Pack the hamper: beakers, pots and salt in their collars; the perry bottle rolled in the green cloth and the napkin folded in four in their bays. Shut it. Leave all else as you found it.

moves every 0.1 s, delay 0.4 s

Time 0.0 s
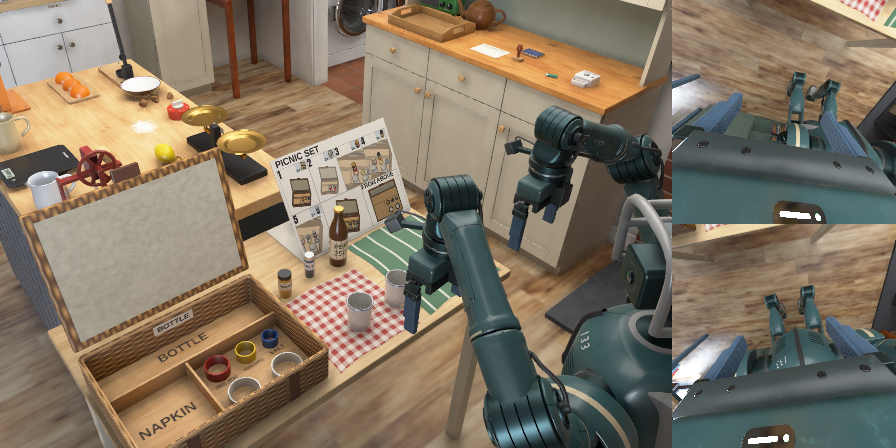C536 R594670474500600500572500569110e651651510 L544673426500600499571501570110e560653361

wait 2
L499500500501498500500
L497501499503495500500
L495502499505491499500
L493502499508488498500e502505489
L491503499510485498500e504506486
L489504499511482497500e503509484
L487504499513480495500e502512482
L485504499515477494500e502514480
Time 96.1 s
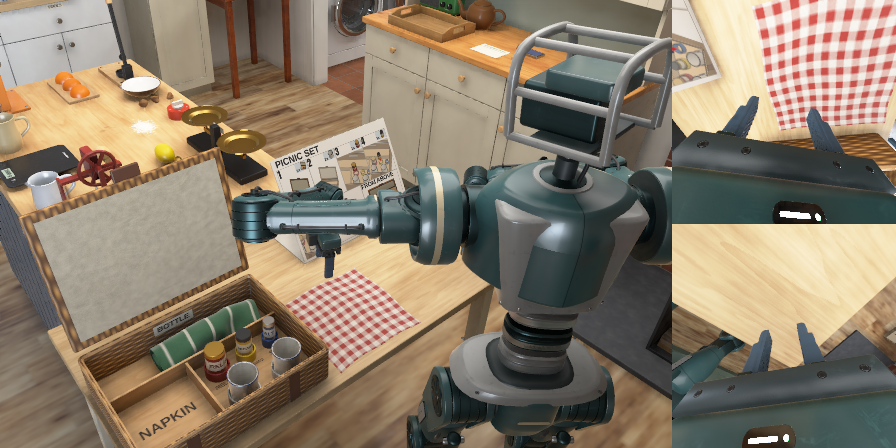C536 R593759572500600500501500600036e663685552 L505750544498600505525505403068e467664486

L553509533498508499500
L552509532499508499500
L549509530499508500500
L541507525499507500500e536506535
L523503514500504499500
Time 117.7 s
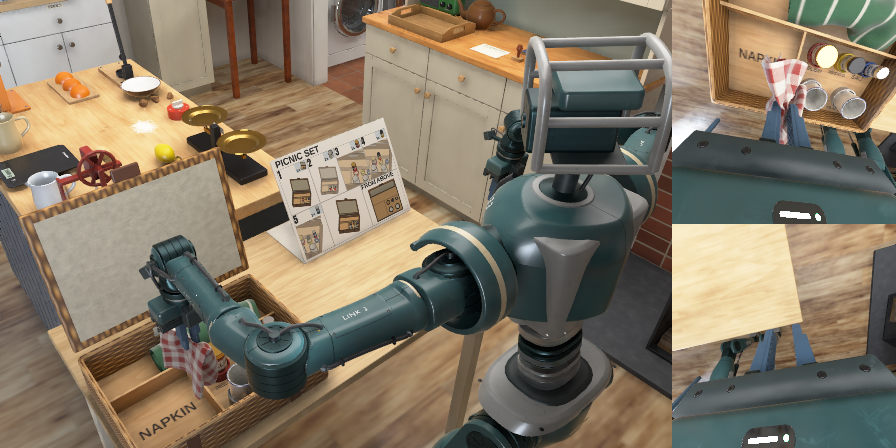C536 R609720577495600507578500562024e687664563 L433720447501600500576500564010e483663391

L483526486
L490515492
L497505498
hold
hold
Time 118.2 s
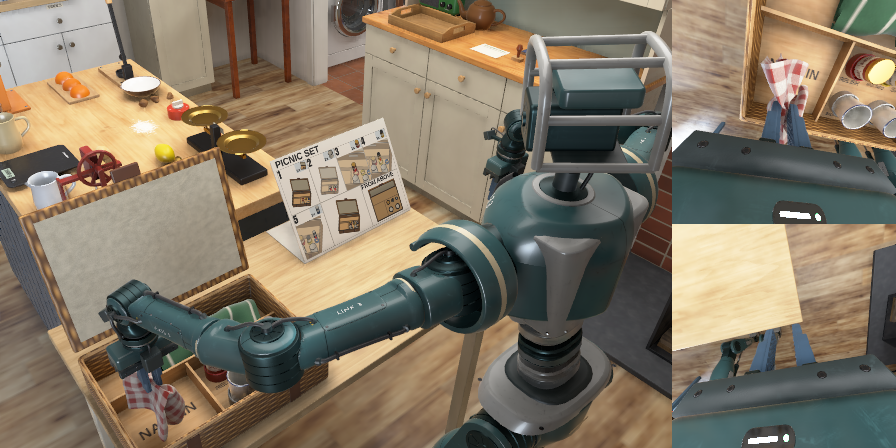C536 R609721577495600507578500562024e687665563 L417736433501600500576499565010e480666397

hold
hold
L500499501
hold
hold
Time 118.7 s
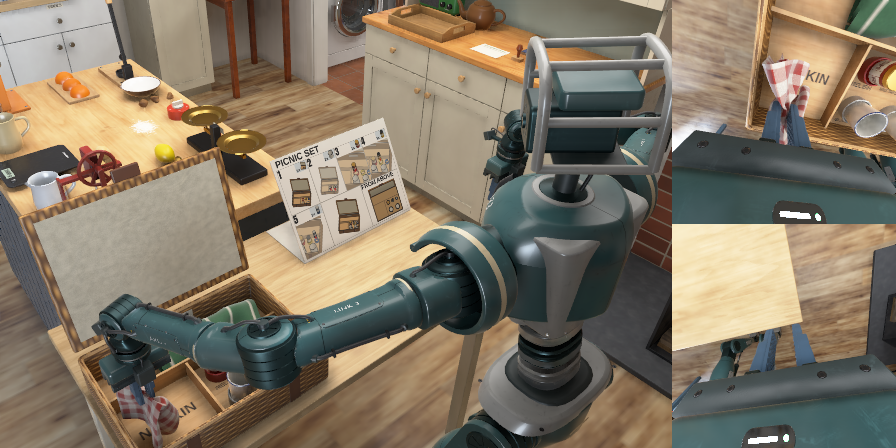C536 R609720577495600507578500562024e687665563 L415739432500600500576500565010e480667398

hold
hold
hold
hold
hold
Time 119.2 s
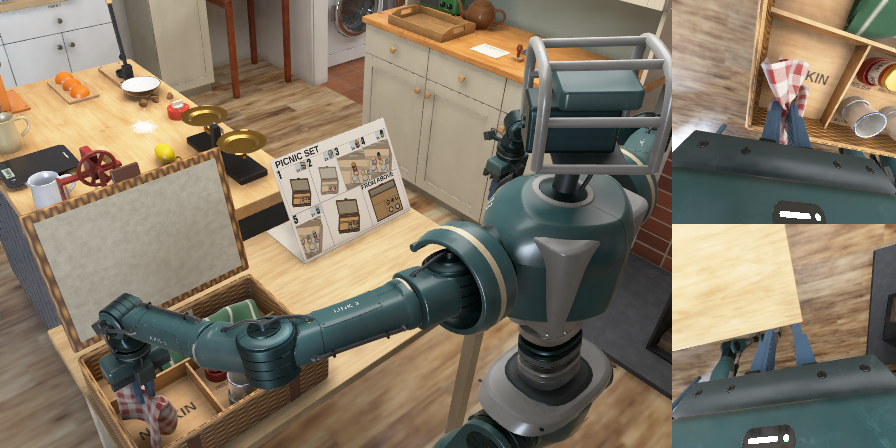C536 R609720577495600507578500562024e687665563 L415739433500600500576500565010e480667398

hold
hold
hold
hold
L496512498498501502500
L492524496496501504500
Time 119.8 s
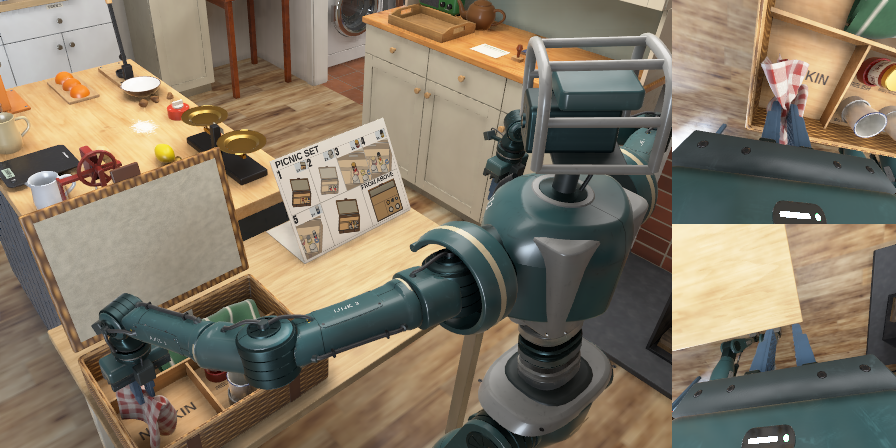C536 R609720577495600507578500562024e687665563 L415739433500600500576500565010e480667398

L494530499495501506500
L498530502494501507500
L504526508493501509500
L508523513493500510500
L511522515492500510500
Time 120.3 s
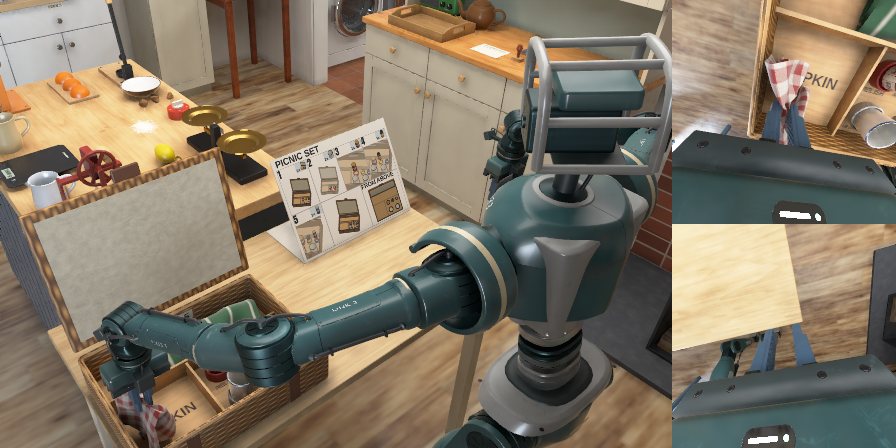C536 R609720577495600507578500562024e687665563 L413747432495600495577507564010e479669401

L511521516492500509500
L511518515493500508500
L510515513494500507500
L510513512495500506500
L509512512496500505500
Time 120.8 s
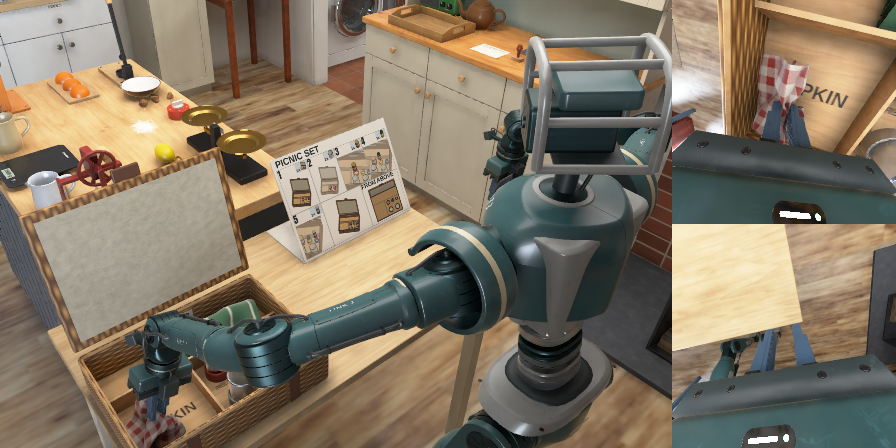C536 R609720577495600507578500562024e687665563 L417760438479596483574528561010e478672402

L509512513496500505500
L508511512496500504500
L505507507497500502500
L502502502499500501500
hold
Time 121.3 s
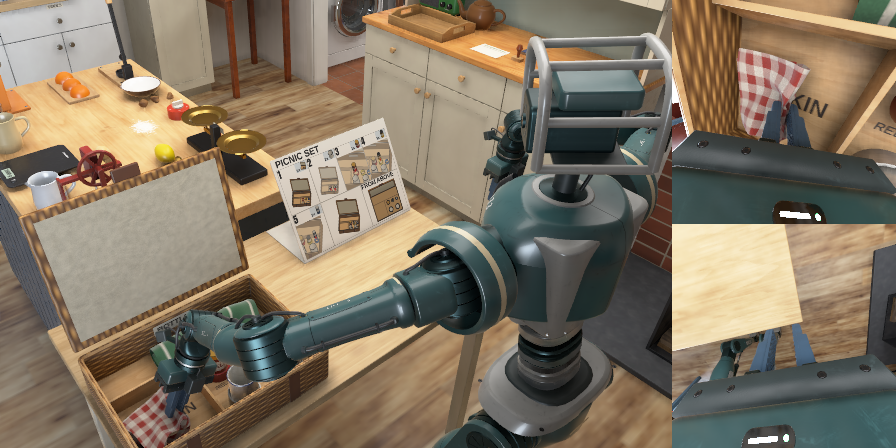C536 R609720577495600507578500562024e687665563 L422767445467590473570543558010e477676408

hold
hold
hold
L500500499
hold
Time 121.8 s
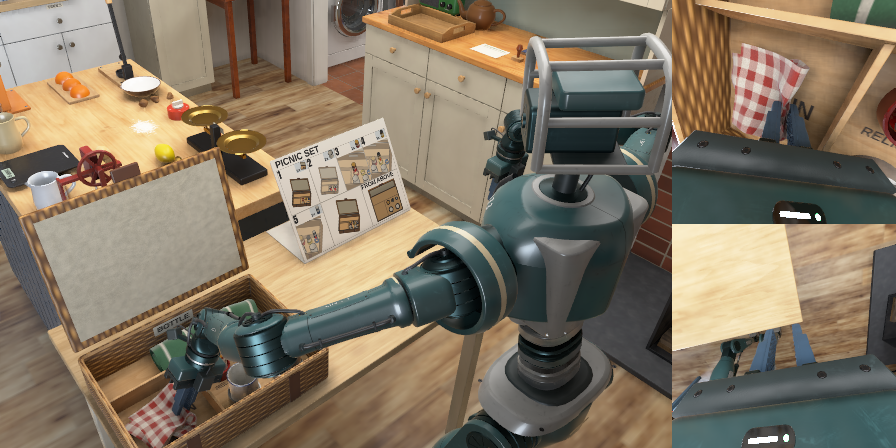C536 R609720577495600507578500562024e687665563 L424770447464588470568547556010e477678412

hold
hold
L500500500500500500520
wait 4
L505495504502500497500
L510486508504500495500
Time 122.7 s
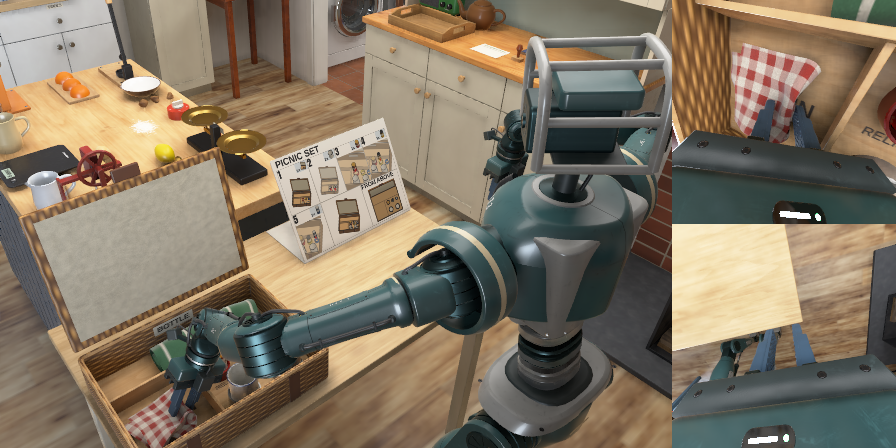C536 R609720577495600507578500562024e687665563 L424770447463588470568547556030e477678411

L510474507507500492500
L510465505510500488500
L506459500513500485500
L500456495514500483500
L494460490513500484500
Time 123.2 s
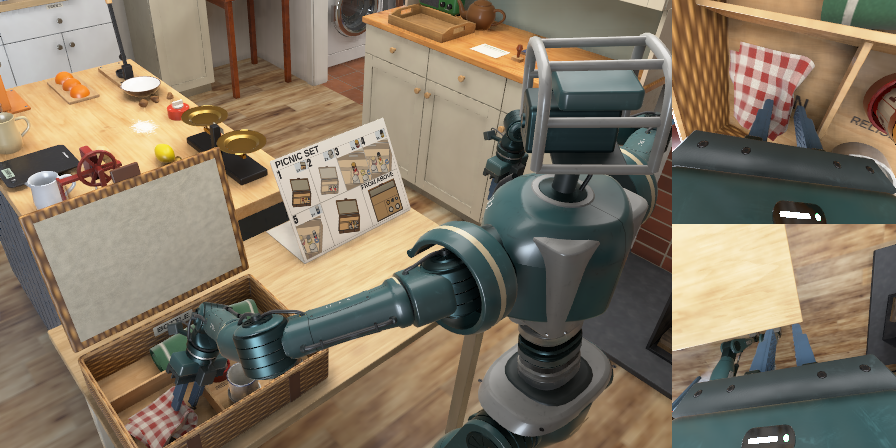C536 R609720577495600507578500562024e687665563 L427765449468591474571541558030e477676409

L491467489511500487500
L493480492507500493500
L498494497502500498500
hold
hold
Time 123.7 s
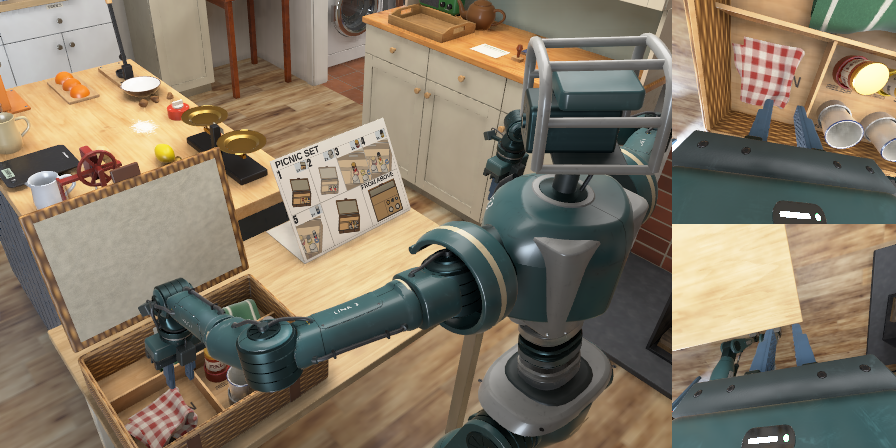C536 R609720577495600507578500562024e687665563 L427743447496600497577505563030e480668398

L499514501499500500510
L498528503e495503511
L498537504e495507514
L498538505
L500541504
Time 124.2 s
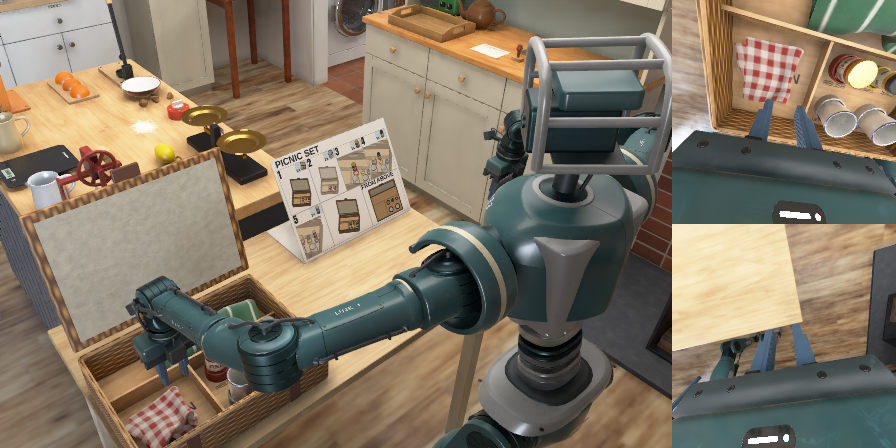C536 R609720577495600507578500562024e687665563 L426741446500600500577500563032e480667397

L499540504
L499535503
L499528502
L499521501
L500515501
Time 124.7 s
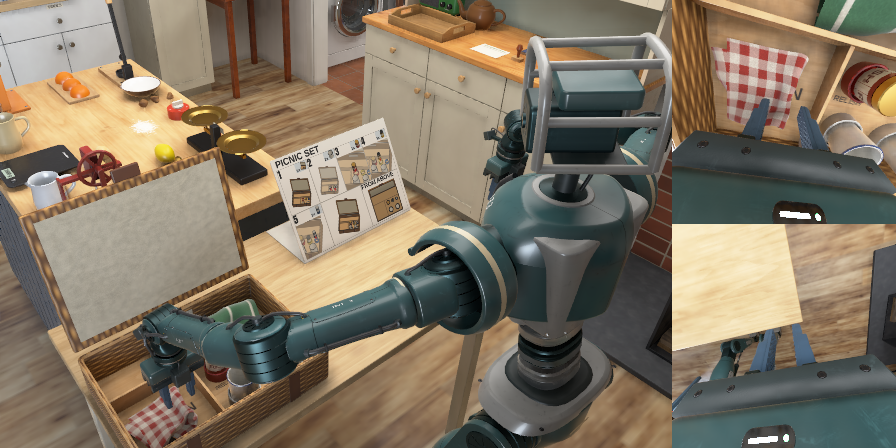C536 R609720577495600507578500562024e687664563 L426762448501600500578500563040e478673405

L501510500
L501510500
hold
hold
L497506497501500499460
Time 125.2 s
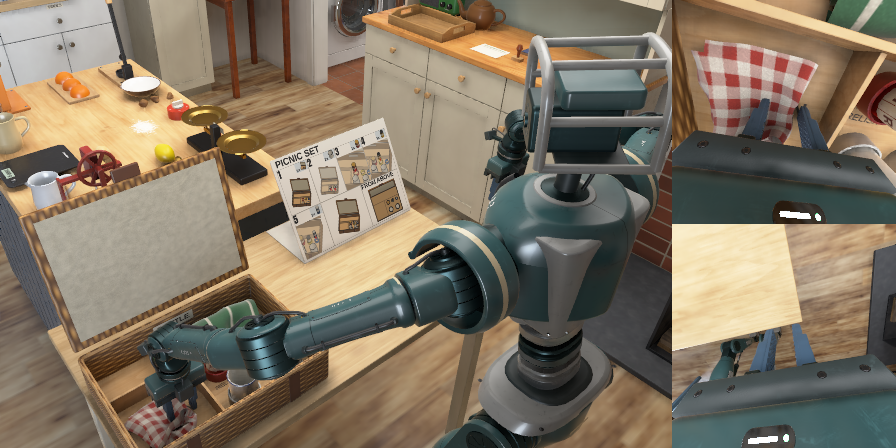C536 R610720577494600507578500562024e687664563 L425772449499600500577501564040e477679411

L493503494
L493502493
L495502495
L498502497
hold
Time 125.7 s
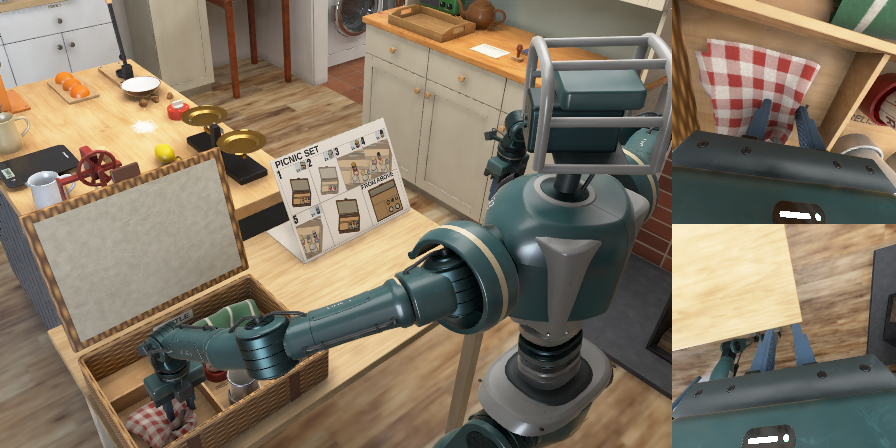C536 R610721577495600507578500562024e687665563 L423772448499600500577501564026e477679411

hold
hold
L498491496
L495480494
L493472494
L494469495
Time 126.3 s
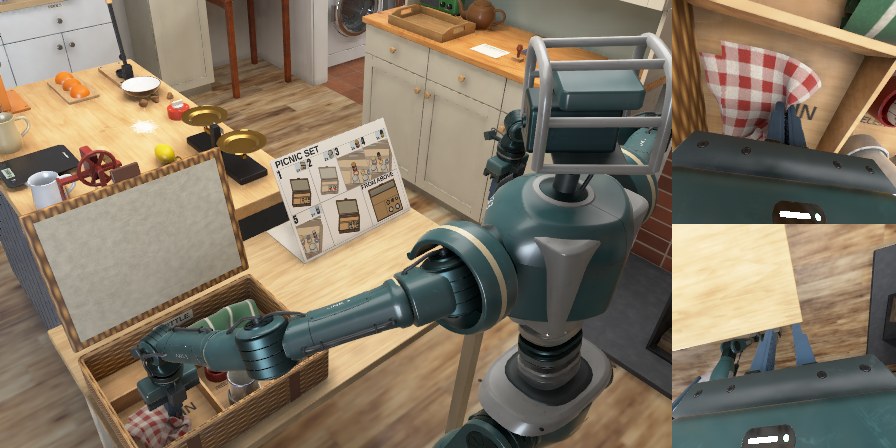C536 R609720577495600507578500562024e687664563 L422772447500600500577500564002e477680412

L494469493
L494469492e500485492
L493468491
L493468490
L494470490
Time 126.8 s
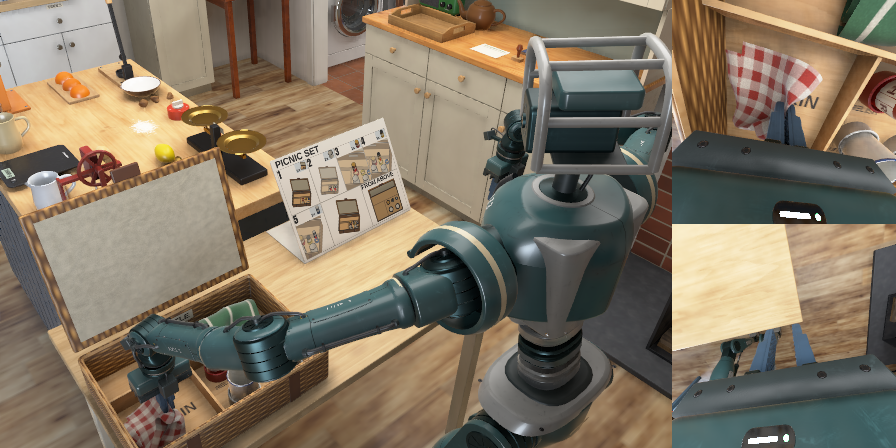C536 R609720577495600507578500562024e687664563 L419761444500600500577500564002e477675407

L495474492
L497485495
hold
hold
hold
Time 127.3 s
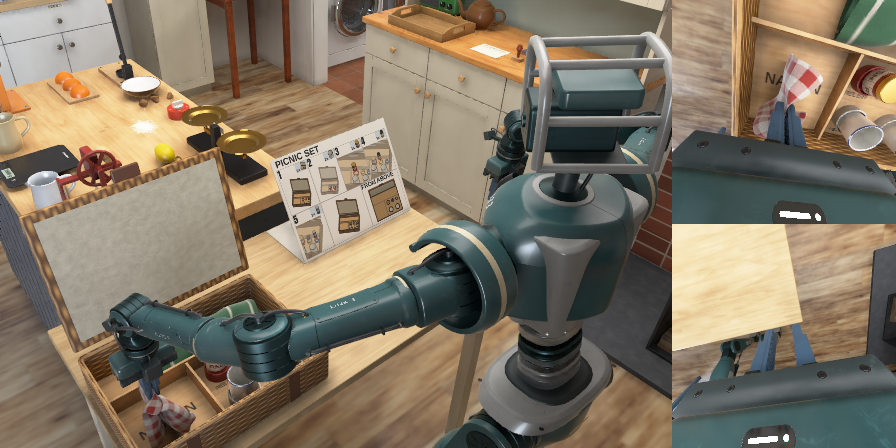C536 R609720577495600507578500562024e687664563 L415742439500600500577500564002e478668402

hold
hold
hold
hold
hold
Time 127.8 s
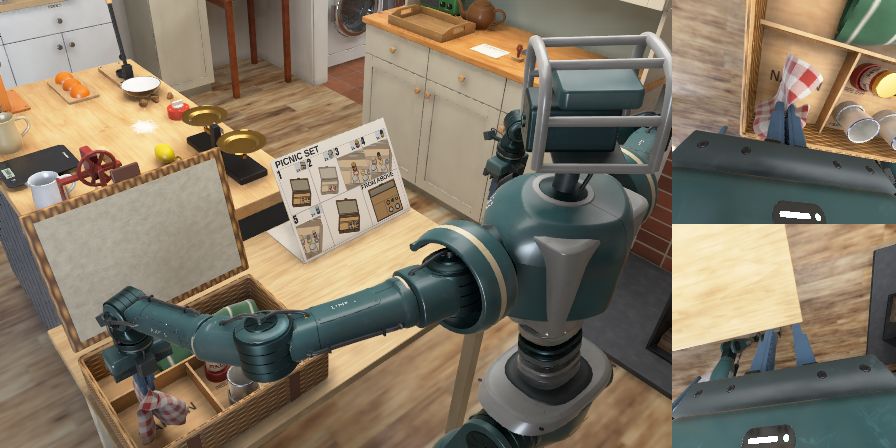C536 R609720577495600507578500562024e687664563 L415740438500600500577500564002e478667402

hold
hold
hold
hold
hold
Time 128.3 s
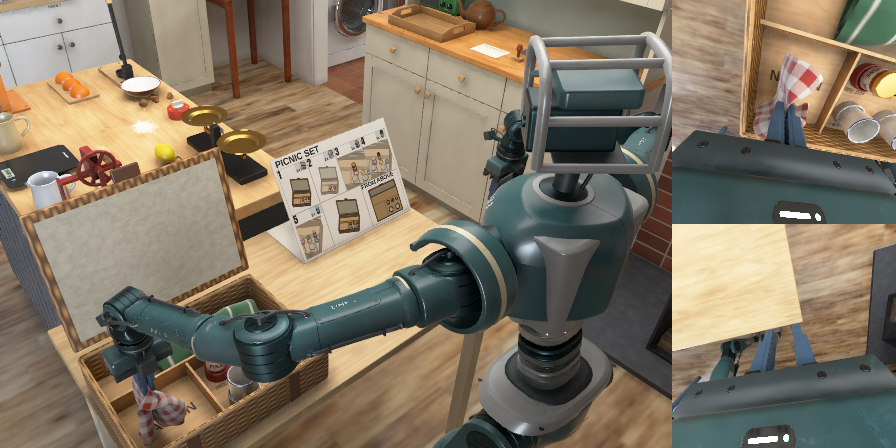C536 R609720577495600507578500562024e687664563 L415740438500600500577500564002e478667402

hold
hold
hold
hold
hold
